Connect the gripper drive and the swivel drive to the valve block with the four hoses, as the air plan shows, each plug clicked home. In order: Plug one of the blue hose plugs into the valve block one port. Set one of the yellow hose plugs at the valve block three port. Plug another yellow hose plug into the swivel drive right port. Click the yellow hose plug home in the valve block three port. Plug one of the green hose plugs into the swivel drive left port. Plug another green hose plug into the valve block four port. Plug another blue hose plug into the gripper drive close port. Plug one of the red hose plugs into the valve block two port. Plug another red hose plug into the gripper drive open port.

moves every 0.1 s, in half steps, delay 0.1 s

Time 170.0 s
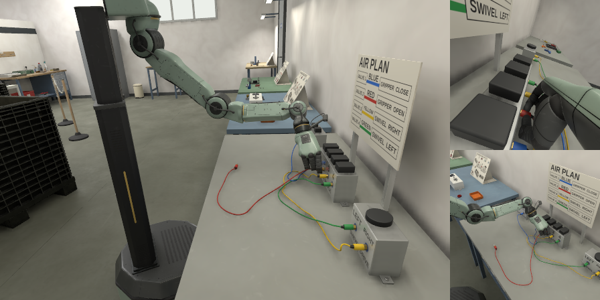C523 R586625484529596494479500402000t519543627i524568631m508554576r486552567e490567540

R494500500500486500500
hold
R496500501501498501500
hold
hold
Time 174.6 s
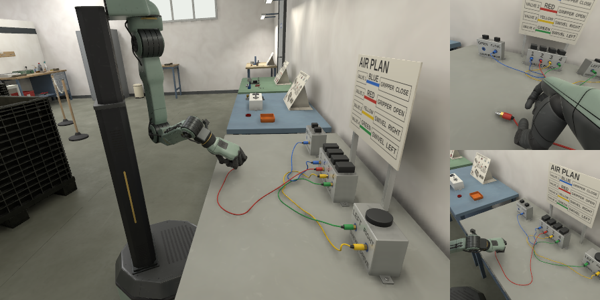C523 R502627512514591538594500467013t522533629i523579630m508552589r487548579e414601562

R505506512
R509514525
R511522536
R513526542500498500500
R511530536
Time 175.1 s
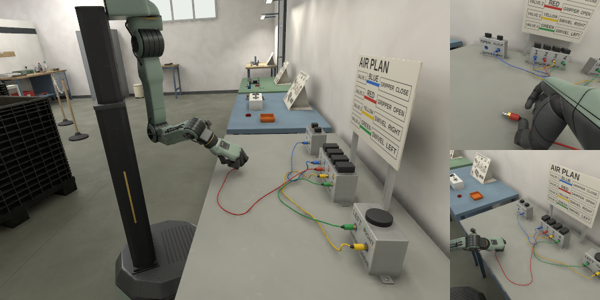C523 R504631518513591538595500467013t522533629i523579630m508552589r487548579e412601564

R507530523
R504528510
R501522504
R500512500
R500504500
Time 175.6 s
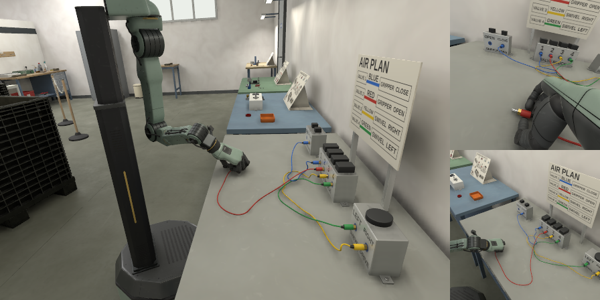C523 R505638523513591539595500468013t522534628i523579630m508552589r487548579e409600567

R500502500
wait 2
R500500500t499502500i500497500
Rt499504500i500495500
Rt500504500
Ri501495500
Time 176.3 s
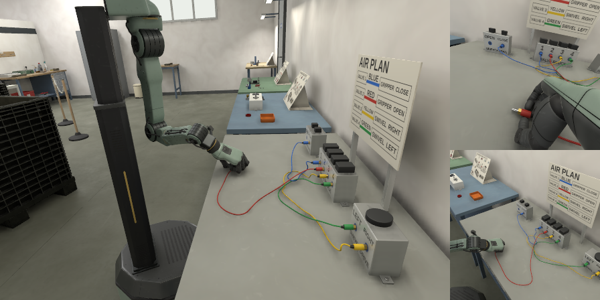C523 R505638523513591539595500468009t522536628i524575630m508552589r487548579e408600567

Rt500502500i501495500
Rt500502500i501495500
Rt499502500i500495500
Rt500503500i500498500
Rt500503499i500496498
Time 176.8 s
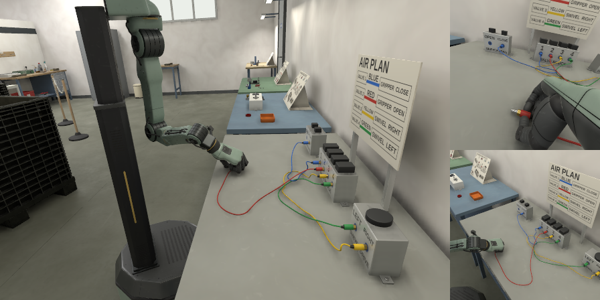C523 R505637523513591539595500468003t522539629i524569631m508552589r487548579e408600567

Rt502513493i503487492m500500497r500501497
Rt503522487i505479485m500500496r500500496
Rt503522487i504479485m500500496
Rt502520490i503481489m500500496r500500497
Rt502515493i503485492m500500496r500500497
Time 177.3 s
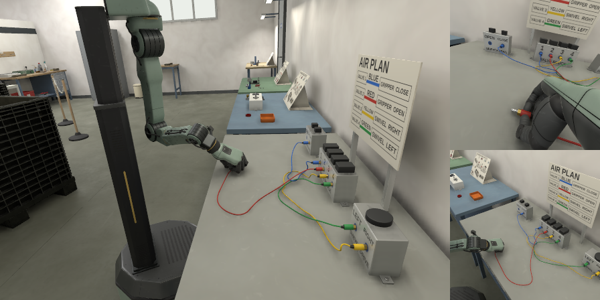C523 R505638523513591539595500468000t523541627i525567629m508552585r487548575e408600567

R500496500t501511495i502489495m500500496r500500497
R500486500m500500496r500501497
R504474502501502501500m500500496r500501497
R515462511501510501500
R527454521501520504500m501501497r500501497
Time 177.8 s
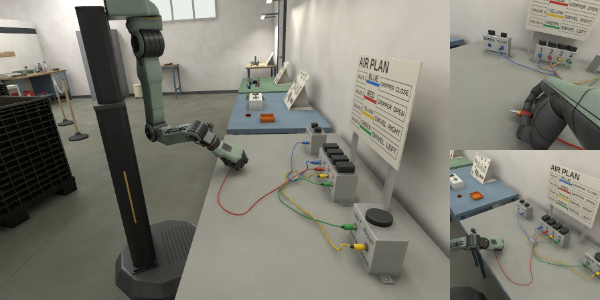C523 R506634523513591539594501466000t522541628i526568630m508553578r486549570e409600567

R538450533503530506500t502513494i501487493
R547446541503534506500t502515492i501485491r500501498
R551452543503536506500t503518491i502483490r500502499
R553460544504536504500t503521489i501481488
R554468546504536504500t504524486i503478485
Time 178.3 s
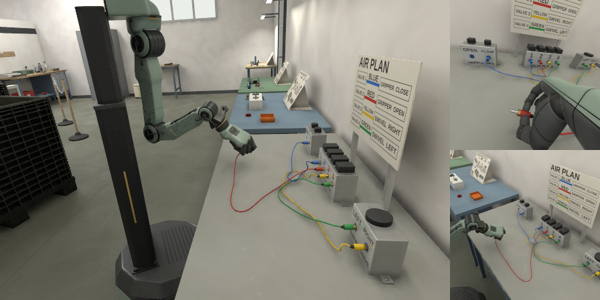C523 R518620533519592535580506440000t522541628i525567630m509554576r486552567e408600563

R558476547505536506500t504525485i505477485
R561484550507536505500i505477484
R564490553507536505500
R572494559507538505500
R577498565507542505500
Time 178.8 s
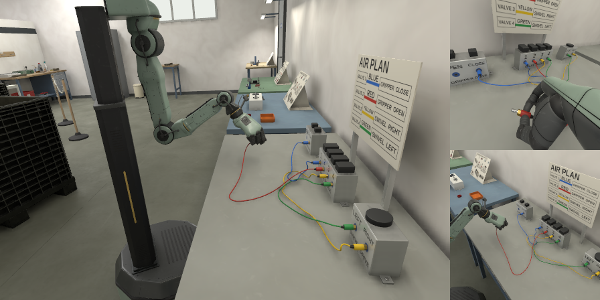C523 R535615547527591532553513416000t522541628i525567630m509554576r486552567e422601558

R581500567508544503500
R583500568508546503500
R583504568508546503500
R581508567508546503500
R576514561510542502500
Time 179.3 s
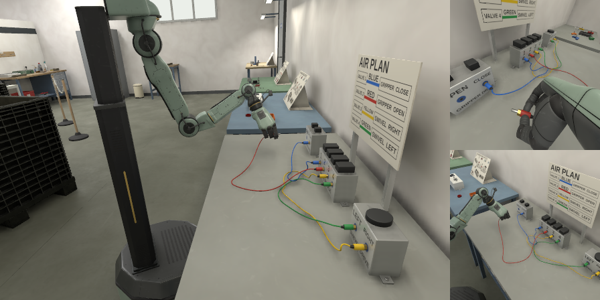C523 R558616565536590524512521403000t522541628i525567630m509554576r486552567e449595565

R568518555508538500500
R564524545507532499500
R566530532506524500500
R560530516504516499500
R549526504
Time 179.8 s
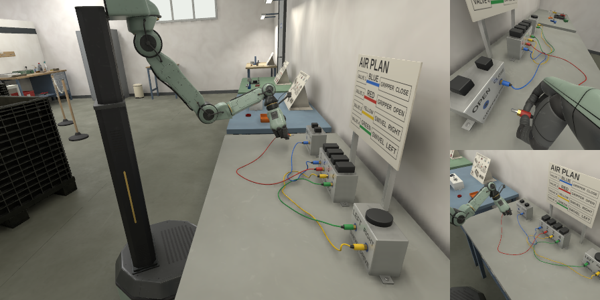C523 R578623577542589517482527405000t522541628i525567630m509554576r486552567e472583575

R531518499501502499500
R511506498
hold
R499500499t504521488i504480488m500501499r500500499
Rt503517491i503484491m500501498r500501498
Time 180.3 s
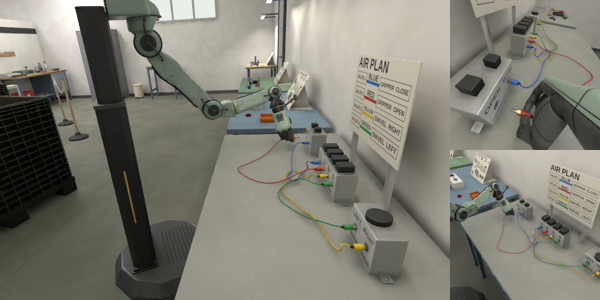C523 R583626577543589517480528406000t522541628i525567630m509554576r486552567e479578576

Rt503513493i503488493m500501497
Rt502511494i501489494m500500499
Rm500500501r500500501
hold
hold
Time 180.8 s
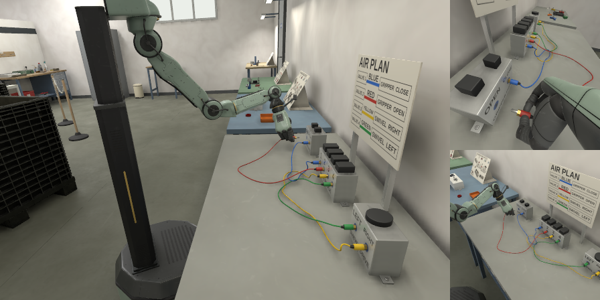C523 R584626577543589517480528406001t523540628i525567630m509555574r486553566e478578576

hold
R511498498500500503500
R521498497
R524498497500498503500t502513494m500499501r500499501
R523498496t502512494i502490495
R519498497
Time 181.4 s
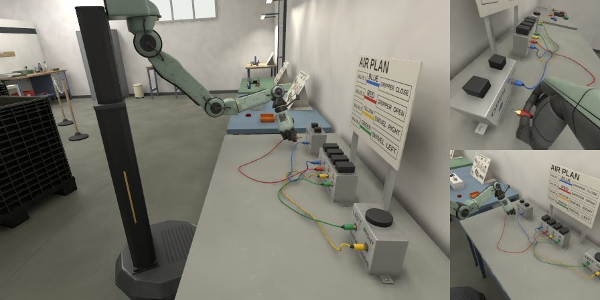C523 R587626577541589517480527406001t522540628i525567630m509554575r486552567e483575576

R511498498
R504500499
hold
hold
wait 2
R507500499
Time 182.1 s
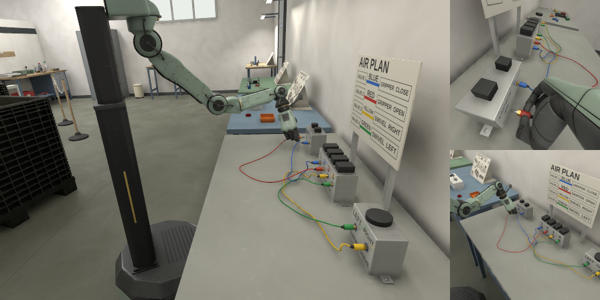C523 R590626576541589518480527406001t523540628i525567630m509554576r486552568e485572576

R511500498
R510498499
R507500499
R507500499
R507500499
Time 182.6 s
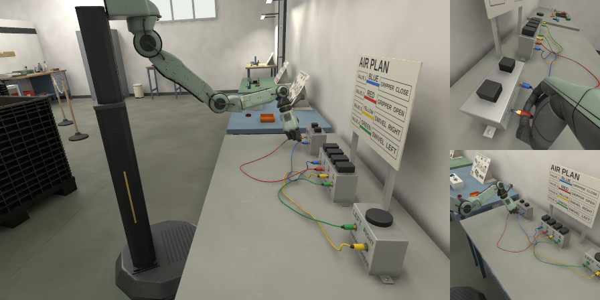C523 R592626576541589517480527406001t523540628i525567630m509554576r486552568e487570576

R508498500
R507500499
R507500499
R510500499t503515493i503487493
R511500501t503517491i503485491
